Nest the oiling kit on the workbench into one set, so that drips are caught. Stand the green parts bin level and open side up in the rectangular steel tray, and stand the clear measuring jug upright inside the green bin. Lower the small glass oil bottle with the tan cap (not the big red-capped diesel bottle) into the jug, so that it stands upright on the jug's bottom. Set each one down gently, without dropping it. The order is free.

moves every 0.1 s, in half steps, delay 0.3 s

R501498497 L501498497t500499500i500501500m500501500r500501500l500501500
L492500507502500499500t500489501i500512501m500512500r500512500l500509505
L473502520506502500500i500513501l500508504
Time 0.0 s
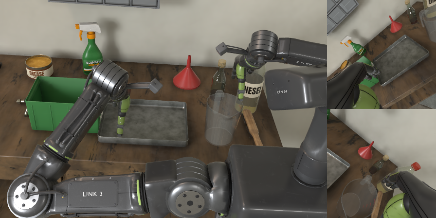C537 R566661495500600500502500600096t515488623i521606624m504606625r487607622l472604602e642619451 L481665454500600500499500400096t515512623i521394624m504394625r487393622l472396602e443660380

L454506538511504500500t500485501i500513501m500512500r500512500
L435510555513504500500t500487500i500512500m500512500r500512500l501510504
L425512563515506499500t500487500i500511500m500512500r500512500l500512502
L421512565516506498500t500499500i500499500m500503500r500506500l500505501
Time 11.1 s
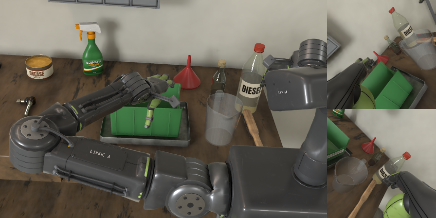C537 R591659481500600501481499598096t515488623i521606624m504606625r487607622l472604602e669622443 L509673479508596525458526413096t515536606i521370607m504370608r488369605l469375583e444630388

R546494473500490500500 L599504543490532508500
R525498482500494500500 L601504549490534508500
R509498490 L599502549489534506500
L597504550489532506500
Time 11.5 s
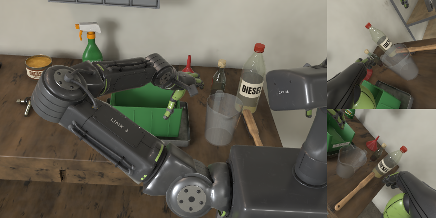C537 R607657473500600500469500595096t515488623i521606624m504606625r487607622l472604602e686626431 L528670482506599514435514425096t515536606i521370607m504370608r488369605l469375583e455610402

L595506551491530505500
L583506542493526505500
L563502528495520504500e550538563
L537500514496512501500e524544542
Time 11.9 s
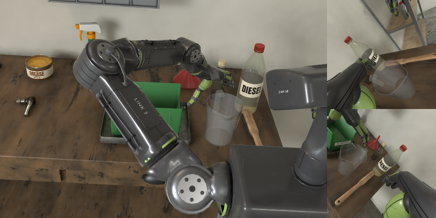C537 R609657472500600500467500594096t515488623i521606624m504606625r487607622l472604602e690627428 L546671492503600505420505441096t515536606i521370607m504370608r488369605l469375583e471607426

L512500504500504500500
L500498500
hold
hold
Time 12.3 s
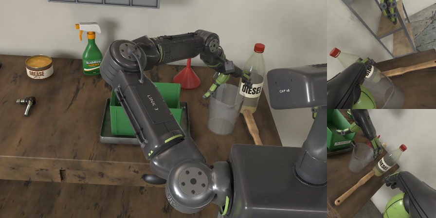C537 R609657472500600500467500595096t515488623i521606624m504606625r487607622l472604602e690627428 L561673500500600499411499454096t515536606i521370607m504370608r488369605l469375583e482614440

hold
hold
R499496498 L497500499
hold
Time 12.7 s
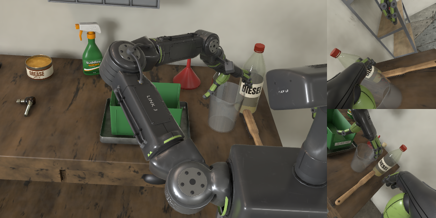C537 R609657472500600500467500595096t515488623i521606624m504606625r487607622l472604602e690627428 L560672500500600500411500454096t515536606i521370607m504370608r488369605l469375583e483615440

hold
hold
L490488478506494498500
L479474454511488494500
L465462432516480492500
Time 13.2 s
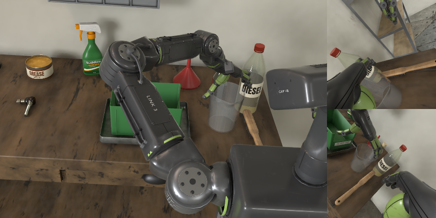C537 R609657472500600500467500595096t515488623i521606624m504606625r487607622l472604602e689627428 L560673500500600500411500454096t515536606i521370607m504370608r488369605l469375583e482615440

L452460420520476491500
L441466426522474490500e430474402
L430480440519472489500
L415500465519472489500
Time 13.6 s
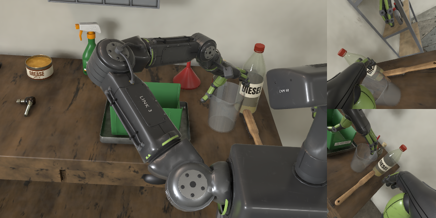C537 R609657472500600500467500595096t515488623i521606624m504606625r487607622l472604602e690627428 L557669494502600506415505448096t515536606i521370607m504370608r488369605l469375583e475609430

L405516485522472490500
L397522497522472490500
L394524500520472491500
L393526503520472491500
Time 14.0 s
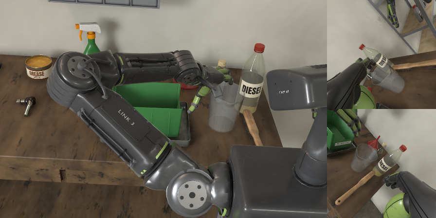C537 R609657471499600500467500595096t515488623i521606624m504606625r487607622l472604602e689627428 L541664479508596526430524433096t515536606i521370607m504370608r488369605l469375583e459608409

L393526505522472490500
L394524502523472492500e489680417
L396524499521472493500
L392526501520472491500
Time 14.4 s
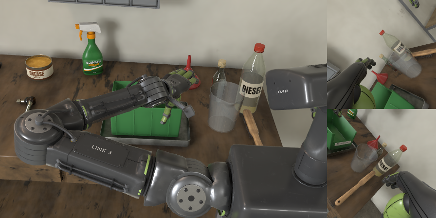C537 R609657472500600500467500595096t515488623i521606624m504606625r487607622l472604602e689627428 L521668479509591541445539426096t515536606i521370607m504370608r488369605l469375583e444635391

L393524505520470491500
L415520507518470491500
L449514512514470491500
L504504524498470490500
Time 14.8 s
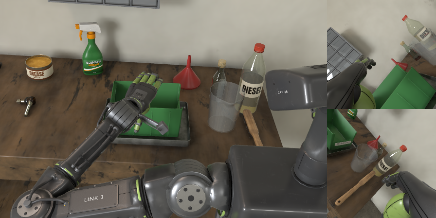C537 R609657472500600500467500595096t515488623i521606624m504606625r487607622l472604602e689627428 L495674481505580560467558425096t515536606i521370607m504370608r488369605l469375583e446671372

L549494531486470490500e489494593
L559486528487476492500
L552488521489482493500e490468591
L548492517489484493500e500476589
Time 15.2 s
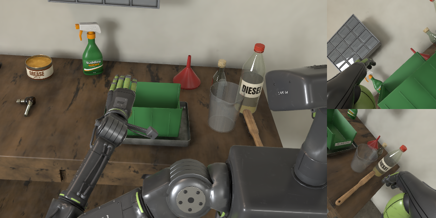C537 R609657471500600500467500595096t515488623i521606624m504606625r487607622l472604602e689627428 L484677484497575566489565425096t515536606i521370607m504370608r488369605l469375583e453686371

L548490517490484495500
R501498496500500500500 L560490519487484494500
L573490525484482491500
L580486528484478491500
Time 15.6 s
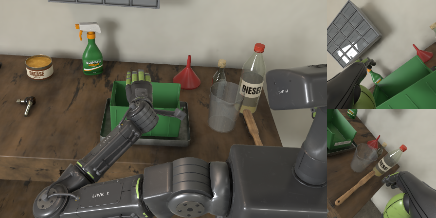C537 R609657472500600500467500595096t515488623i521606624m504606625r487607622l472604602e689627428 L495676490492582557506558419096t515536606i521370607m504370608r488369605l469375583e450680392

R504498499 L591484533481476490500
L588484532481476490500
L570488524485480495500
L557490518490486495500e553462558
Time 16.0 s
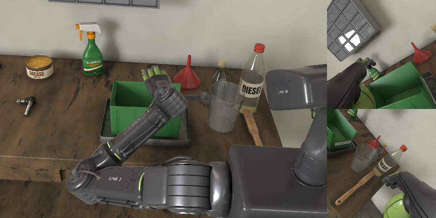C537 R609657472500600500467500595096t515488623i521606624m504606625r487607622l472604602e689627428 L510674495490588546522548415096t515536606i521370607m504370608r488369605l469375583e466688419

L550490514490488495500e501410549
L544492516489486493500e483378547
L556494525486482490500e511368549
L575492532481476490500e551376552
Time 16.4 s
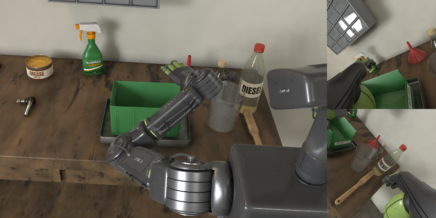C537 R609657472500600500467500595096t515488623i521606624m504606625r487607622l472604602e689627428 L527672501489593534537536414096t515536606i521370607m504370608r488369605l469375583e486684440

L589490534481474488500e585398548
L593496534481472488500e602426540
L592500537481472488500e611434526
L588506536481474488500e614442516
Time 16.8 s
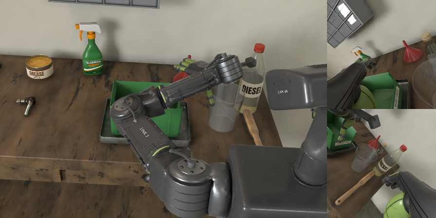C537 R609657472500600500467500595096t515488623i521606624m504606625r487607622l472604602e689627428 L540671507490597522551524418096t515536606i521370607m504370608r488369605l469375583e489656451

L568504531483480489500e598456505
L546502522488486491500e574470499
L523500511496492495500
L505498502
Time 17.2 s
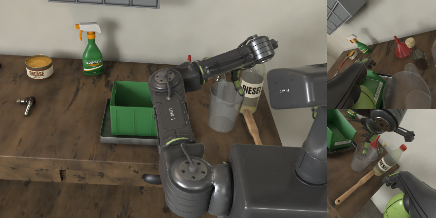C537 R609657472500600500467500595096t515488623i521606624m504606625r487607622l472604602e689627428 L560672515496600505570506428096t515536606i521370607m504370608r488369605l469375583e513641458

hold
hold
hold
hold
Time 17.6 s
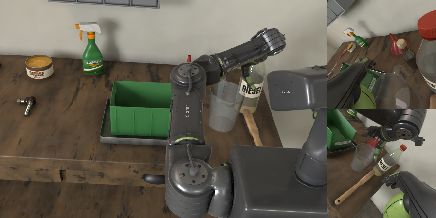C537 R609657472500600500467500595096t515488623i521606624m504606625r487607622l472604602e689627428 L567673518500600500575500433096t515536606i521370607m504370608r488369605l469375583e523637458

hold
L497498497
hold
hold
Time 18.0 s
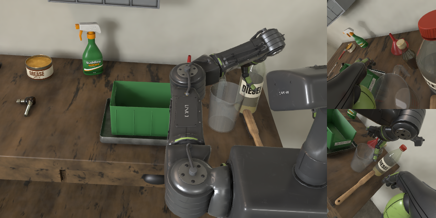C537 R609657472500600500467500595096t515488623i521606624m504606625r487607622l472604602e689627428 L567673518500600500574500433096t515536606i521370607m504370608r488369605l469375583e523637458

hold
L495510491e494494500
L493522488
L495532491500502500500e490506502
L498536494
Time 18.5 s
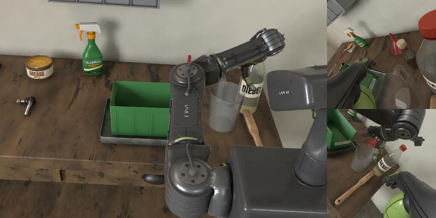C537 R609657472500600500467500595096t515488623i521606624m504606625r487607622l472604602e689627428 L567673518500600500574500433096t515536606i521370607m504370608r488369605l469375583e523637458

L497532497
L497526497
L497512499
hold
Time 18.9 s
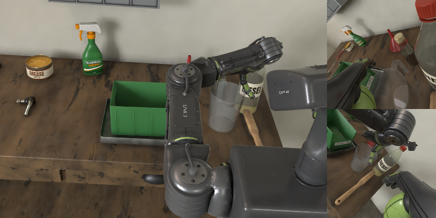C537 R609657472500600500467500595096t515488623i521606624m504606625r487607622l472604602e689627428 L567679517500600500574500433096t515536606i521370607m504370608r488369605l469375583e520638458

hold
L499498496
Lt500496504i500506505m500505504r500505505l501504505
Lt500496505
Lt500496504i500506505m500505504r500506505l501504505
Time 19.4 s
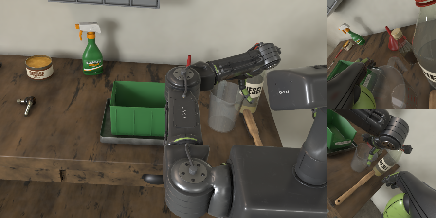C537 R609657472500600500467500595096t515488623i521606624m504606625r487607622l472604602e689627428 L566683517500600500574500433096t515536606i521370607m504370608r488369605l469375583e520640458

Lt500497503i500506504m500505504r500507505l502505505
Lt500497502i500506504m500505504r500507505l501505505
Lt500497502i500505504m500505504r500506504l501504504
Lt500497502i500499500m500505504r500505504l500504503
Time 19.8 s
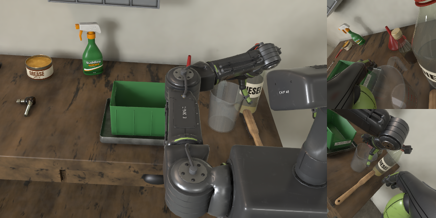C537 R609657472500600500467500595096t515488623i521606624m504606625r487607622l472604602e689627428 L567683517500600500574500433096t515532611i521376612m504374612r488374609l470379588e520640458

Lt500497502m500505504r500505503l500504504
Lt500497502m500505503r500505503l500504504
Lt500496502m500501500r500506503l500504504
Lt500495503r500505503l500505504
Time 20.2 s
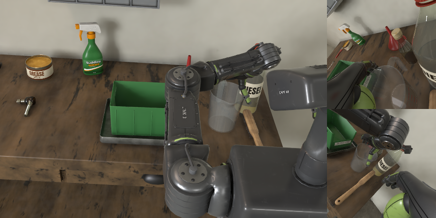C537 R609657472500600500467500595096t515488623i521606624m504606625r487607622l472604602e689627428 L566683517500600500574500433096t515528614i521379615m504381618r488383616l472385594e520640458

Lt500495503r500504503
Lt500496503r500499500l500509506
Lt500497502
Lt500497502
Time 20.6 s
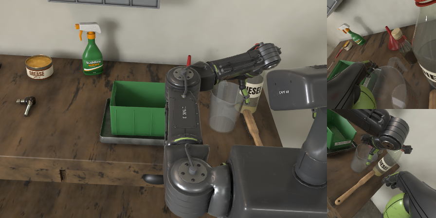C537 R609657472500600500467500595096t515488623i521606624m504606625r487607622l472604602e689627428 L566683517500600500574500433096t515523617i521378614m504383619r488388619l472391599e520640458

Ll500504502
Lt500495503l500504502
Lt500494503
Lt500494503l500498499
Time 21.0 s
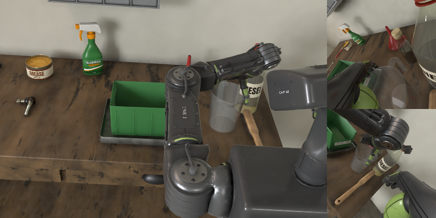C537 R609657472500600500467500595096t515488623i521606624m504606625r487607622l472604602e689627428 L567683517500600500574500433096t515519619i521378614m504382618r488387619l472399604e520640458

Lt500494502i500504502m500501500r500499499l500488492
Lt500481504i499510504m500504501
Lt501468504i499515506m500508502r500501500l500491494
Lt501462503i499517506m500511502r500505502
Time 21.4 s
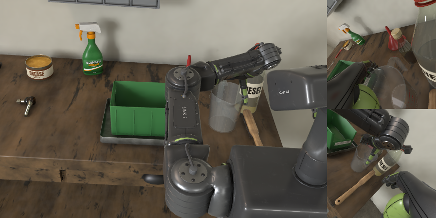C537 R609657472500600500467500595096t515488623i521606624m504606625r487607622l472604602e689627428 L567683516500600500574500432096t515516622i521378614m504382618r488387618l472400605e520640458

Lt501465503m501512503r500507502
Lt500468503i499518507
Lt499468503r501506502
L497494497r501506502
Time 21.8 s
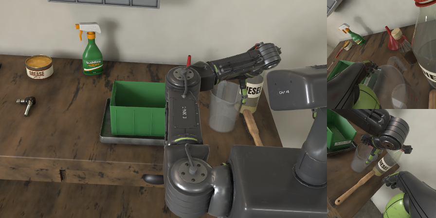C537 R609657472500600500467500595096t515488623i521606624m504606625r487607622l472604602e689627428 L567683517500600500574500433096t516509623i521381615m503382618r487386618l472389597e520640458

L497474497
L495450498e501464496
L487432494500510500500e485446493
L478422491500520500500
L472428487499528498500
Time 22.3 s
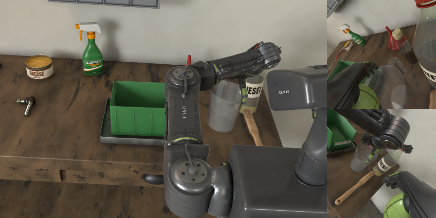C537 R609657472500600500467500595096t515488623i521606624m504606625r487607622l472604602e689627428 L566683517499600500574500432096t516509623i521381616m503383619r487387618l472389597e520639458

L469432484499534498500
L467432480500538500500t498467504i499517506e440468481
L465432481500538500500
L463436481500538500500
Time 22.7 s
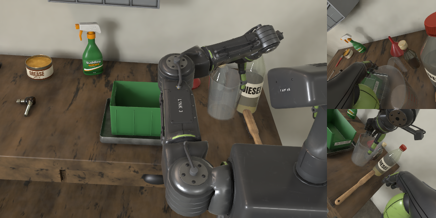C537 R609657472500600500467500595096t515488623i521606624m504606625r487607622l472604602e690627428 L563667515500600500564500423096t515509623i521381616m504383619r487388618l472389597e513629456

L459444485500538500500
L451456488500538500500
L443466491500538500500
L432478495500536500500
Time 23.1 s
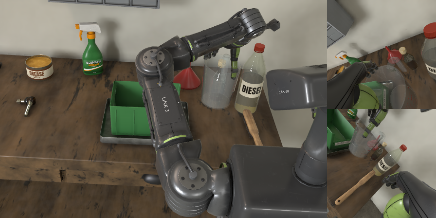C537 R609657472500600500467500595096t515488623i521606624m504606625r487607622l472604602e689627428 L556654512500600500543500410096t515510623i521381616m504383619r487387618l472389597e500623452

L425490499499536498500
L425496504499538498500
L425496506500538500500
L427496503500538500500t499467503i499516505r502506502
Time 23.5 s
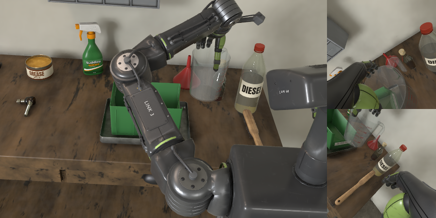C537 R609657472500600500467500595096t515488623i521606624m504606625r487607622l472604602e689627428 L543645510499600500511500401096t514510623i522381616m504383619r487387618l472389597e485624446

L426498501500538500500
L426496501502536499500
L424496502502536499500
L426498501500538500500
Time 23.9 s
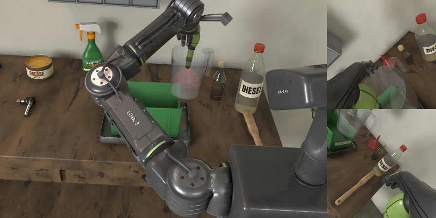C537 R609657472500600500467500595096t515488623i521606624m504606625r487607622l472604602e689627428 L527645511500600500482500402096t514510623i522381616m504383619r487387618l472389597e472630439

L425500499501538502500
L427500499501538502500
L432500499500534500500e494500496
L449498499500528500500
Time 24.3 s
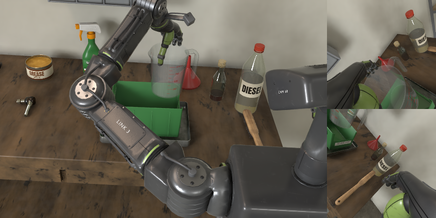C537 R609657472500600500467500595096t515488623i521606624m504606625r487607622l472604602e689627428 L510645511501600500455500411096t514509622i522381616m504383619r488387618l472389597e465635434

L465496498501520502500
L484498497
hold
L501494497500500500500
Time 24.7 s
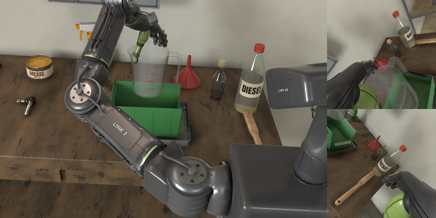C537 R609657472500600500467500595096t515488623i521606624m504606625r487607622l472604602e690627428 L496646511501600500436500423096t514509622i522381616m504383619r488387618l472389597e463635432

hold
hold
Lt500468504i498516506r501507502
hold
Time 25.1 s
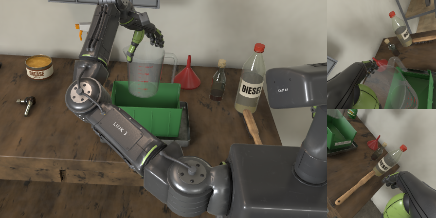C537 R609657472500600500467500595096t515488623i521606624m504606625r487607622l472604602e690627428 L493646511500600500431500428096t514509622i522381616m504383619r488387618l472389597e464635433

L506496498
hold
hold
hold
L499506498501508497500
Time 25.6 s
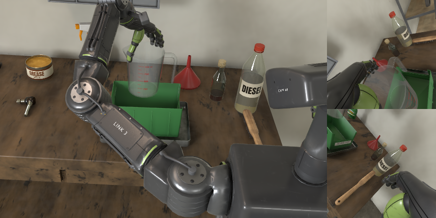C537 R609657472500600500467500595096t515488623i521606624m504606625r487607622l472604602e690627428 L493646511500600500431500428096t514510623i522381616m504383619r487388618l472389597e464635433

L498520501501514497500
L498546501499512498500
L500568500499508498500t500468504i497515506r502508503
L499580498
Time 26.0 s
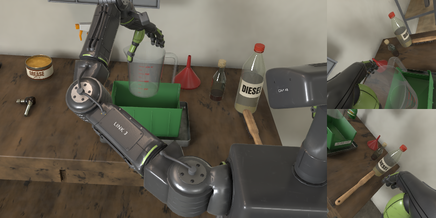C537 R609657472500600500467500595096t515488623i521606624m504606625r487607622l472604602e690627428 L493646512501600500429501430096t515510623i522381616m504383619r487388618l472389597e464636433

L501582496e480534480
L502578495i498515505r502505502
L503568497
L504552499
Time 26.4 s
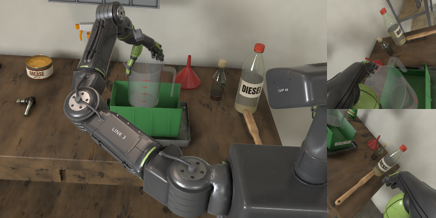C537 R609657472500600500467500595096t515488623i521606624m504606625r487607622l472604602e690627428 L493661512502600500425501434096t515510623i521381616m504383619r487388619l472389597e462643431

L504534499
L501526497
L501522496
L501510497
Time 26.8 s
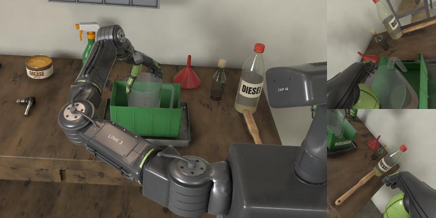C537 R609657472500600500467500595096t515488623i521606624m504606625r487607622l472604602e690627428 L493675512502600500425501434096t515510623i521381616m504383619r487387619l472389597e459649428

L501500497
hold
hold
L501500497t499485503i499507503m500506501r501502501
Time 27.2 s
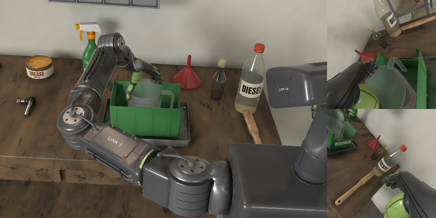C537 R609657472500600500467500595096t515488623i521606624m504606625r487607622l472604602e690627428 L493681512502600500425502434096t515510623i521381616m504383619r488387619l472389597e458651427

Lt500499500i500500501m500500501r500500501
Lt499502499i500498498m500498498r500498499l500498498
Lt503504498i500496497m500496497r500497497l500496496
Lt501511494i500492492m500494494r500485489l499492492
Lt502516491i500492493m500493494r500489491l499492493
Lt499514493i500497498m501496497l499494494
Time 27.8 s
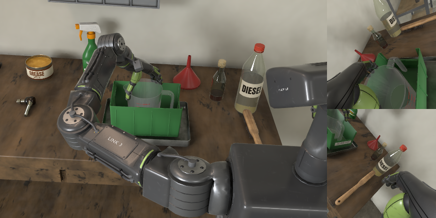C537 R609657472500600500467500595096t515488623i521606624m504606625r487607622l472604602e690627428 L493682512502600500425502434096t515512622i521379615m503381618r487385618l472388597e458651427

Lt499508495i500503502
Lt499504498i500504504
Lt499503498
L502484499
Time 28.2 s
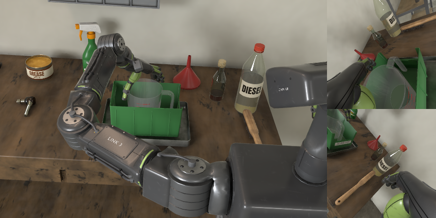C537 R609657472500600500467500595096t515488623i521606624m504606625r487607622l472604602e690627428 L493682512502600500425501434096t516527614i521372609m504374612r487374609l471380589e458651427

L504460501
L518448508501496497500t500501499
L540450524499486492500
L559462534496478489500
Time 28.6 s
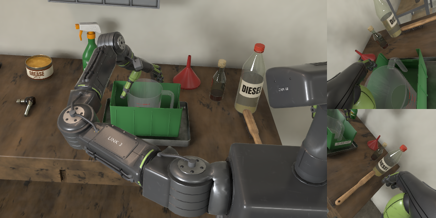C537 R609657472500600500467500595096t515488623i521606624m504606625r487607622l472604602e690627428 L493680512502600500425501434096t515531612i521375612m504374612r487374609l471381591e458651427

L567474538496470484500
L570484541496468484500e527492528
L571486543496468484500
L573484544498466482500
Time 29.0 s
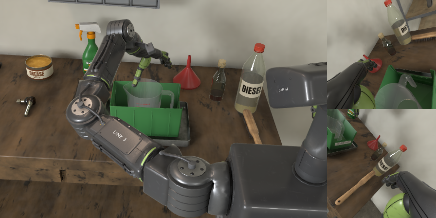C537 R609657472500600500467500595096t515488623i521606624m504606625r487607622l472604602e690627428 L500671517507600499431504427096t515532611i521375612m504374612r487374609l471381591e463648433

L574486546498466482500
L575488547496466484500
L576488547496466484500
L576488547498466482500
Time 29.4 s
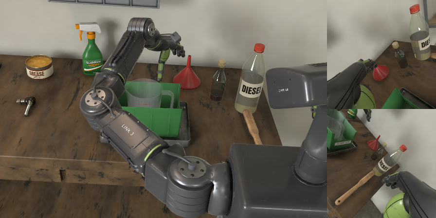C537 R609657472500600500467500595096t515488623i521606624m504606625r487607622l472604602e690627428 L516668527521598500453510412096t515532611i521375612m504374612r487374609l471381591e470646440

L576488547498466482500e558486532
L575490543496468484500
L569492539496468484500
L564494536498466484500
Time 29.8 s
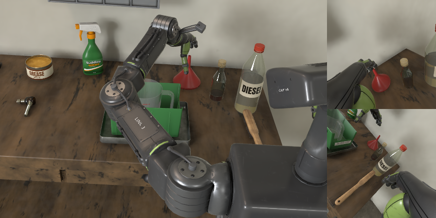C537 R609657472500600500467500595096t515488623i521606624m504606625r487607622l472604602e690627428 L535665540535594504482511402096t515532611i521375612m504374612r487374609l471381590e481645447

L558496537498468484500
L549500531497474486500
L540508524499482492500
L528508513501490496500
